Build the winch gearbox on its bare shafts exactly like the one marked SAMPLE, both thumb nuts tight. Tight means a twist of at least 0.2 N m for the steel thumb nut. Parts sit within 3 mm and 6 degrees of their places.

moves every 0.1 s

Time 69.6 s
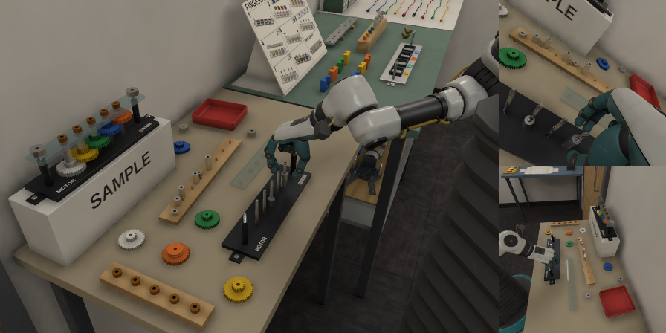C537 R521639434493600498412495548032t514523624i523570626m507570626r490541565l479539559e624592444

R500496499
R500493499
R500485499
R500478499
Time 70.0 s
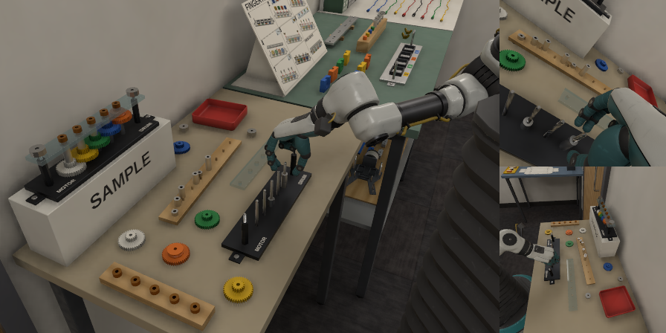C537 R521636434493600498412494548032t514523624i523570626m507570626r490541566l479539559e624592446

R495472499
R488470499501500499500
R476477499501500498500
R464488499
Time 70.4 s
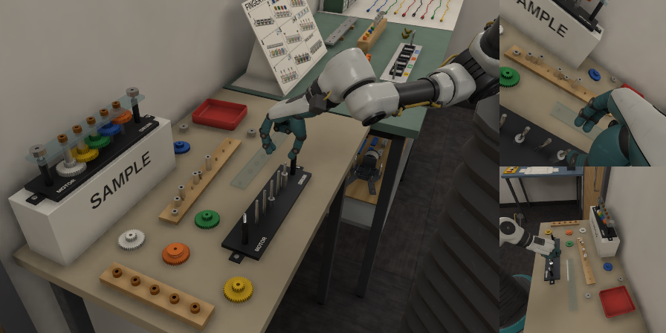C537 R517625434494600499412495548032t514523624i523570626m507570626r490541566l479539559e617590449

R455497500500500498500
R450501500501500498500
R448502501501500498500
R449503501501500498500
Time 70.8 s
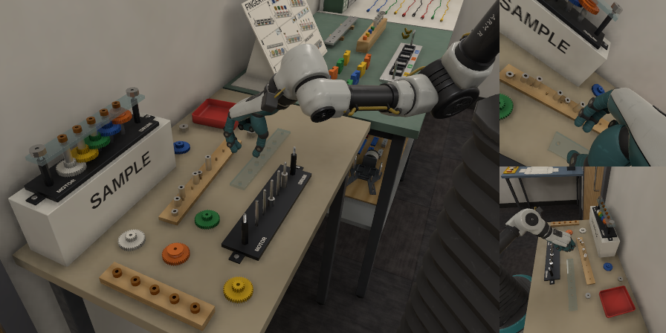C537 R497626435497600499412498548032t514523624i523570626m507570626r490541566l479539559e597595441

R451503501
R453504501501500499500
R459508501501500499500
R465514501501500499500
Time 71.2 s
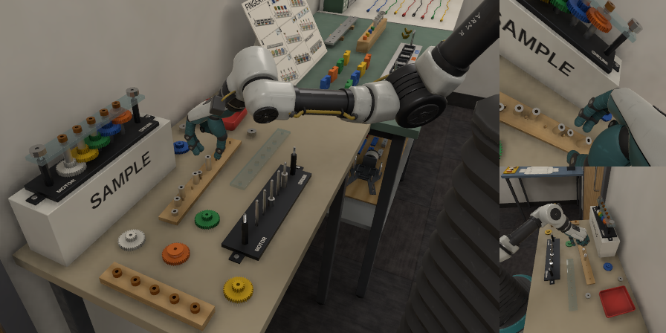C537 R477628436500600500412500548032t514523624i523570626m507570626r490541566l479539559e579593430

R477519501
R489522500
R499520499
R502513499
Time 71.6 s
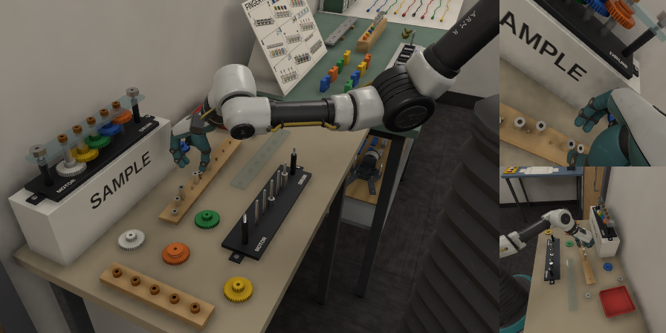C537 R471636436501600500412501548032t514523624i523570626m507570626r490541566l479539559e573592425

R502506499
R502502499500500500500
hold
hold
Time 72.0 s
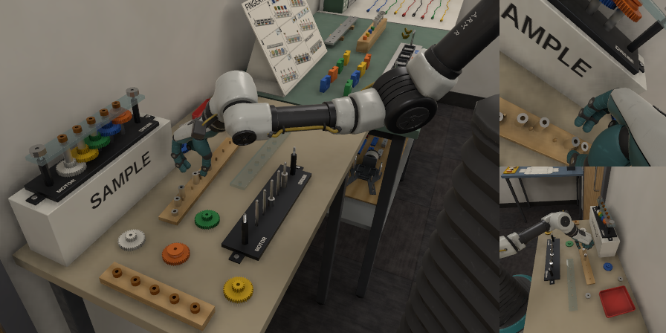C537 R471639436501600500412501548032t514523624i523570626m507570626r490541566l479539559e573592425

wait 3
R501497500
R502497501
hold
hold
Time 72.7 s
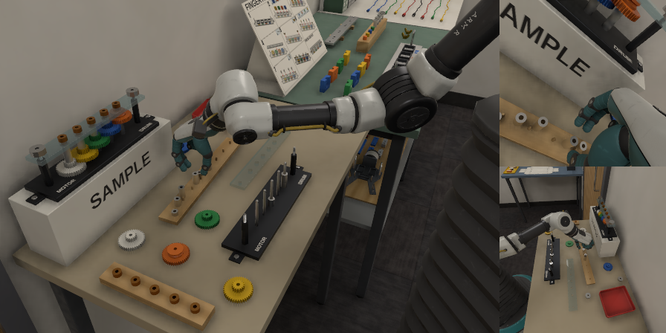C537 R471639437501600500412500548032t514523624i523570626m507570626r490541566l479539559e574592425

hold
R501502499
R501505500
R502509500
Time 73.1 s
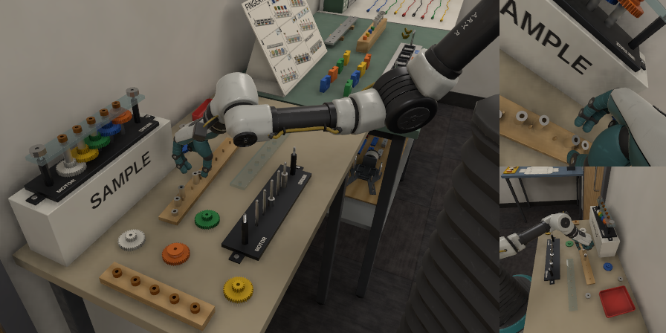C537 R471641437501600500412500548032t514523624i523570626m507570626r490541566l479539559e574592425

R502510499500500501500
R501509499
R501506500
R500502500
